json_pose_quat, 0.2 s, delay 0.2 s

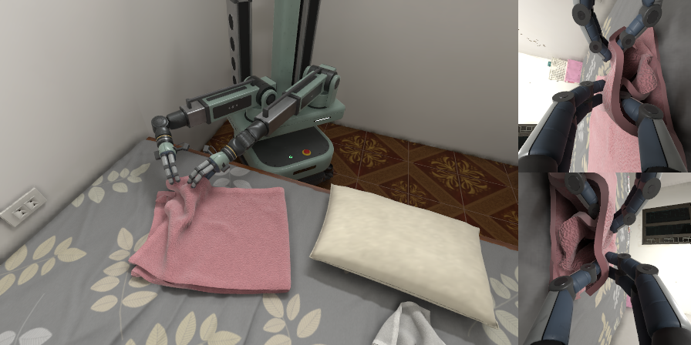R 391 -642 88, 95 -2 -31, 31 -7 95, 0, tips 0 -10 147, 12 8 148, -12 6 148. L 435 -583 92, 32 -91 -25, -31 15 -94, 1, tips 0 12 146, 12 -5 147, -12 -7 148. Camera 1068 -612 775, -63 28 -73, 39 92 1
{"right": {"position": [0.391, -0.642, 0.088], "rotation": [0.405, 0.597, 0.547, 0.425], "gripper": 0.000, "thumb": [0.000, -0.010, 0.147], "index": [0.012, 0.008, 0.148], "middle": [-0.012, 0.006, 0.148]}, "left": {"position": [0.435, -0.583, 0.092], "rotation": [0.029, -0.230, 0.758, -0.610], "gripper": 0.001, "thumb": [0.000, 0.012, 0.146], "index": [0.012, -0.005, 0.147], "middle": [-0.012, -0.007, 0.148]}}

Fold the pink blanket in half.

{"right": {"position": [0.401, -0.622, 0.089], "thumb": [0.000, 0.005, 0.141], "index": [0.012, -0.003, 0.143], "middle": [-0.012, -0.006, 0.143]}, "left": {"position": [0.445, -0.563, 0.092], "gripper": 0.000, "thumb": [0.000, -0.019, 0.128], "index": [0.012, 0.016, 0.134], "middle": [-0.012, 0.019, 0.134]}}
